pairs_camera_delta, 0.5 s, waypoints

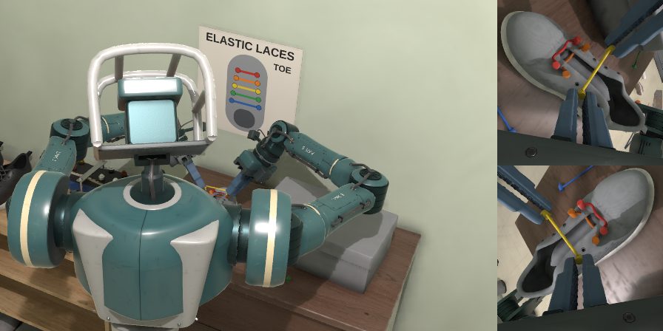R -41 66 1742, -63 69 36, 61 14 78, 7. L -128 50 1763, 49 87 10, 18 1 -98, 8. Base. Camera 1113, 7 -84 -54

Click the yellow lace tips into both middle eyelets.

R: position x=-4 y=+11 z=+7 grip=-2 | L: position x=+4 y=+14 z=+5 rotation rx=+0.1 ry=-0.4 rz=-0.3 grip=-1 | base forward=+0 left=+0 turn_left=+0.0
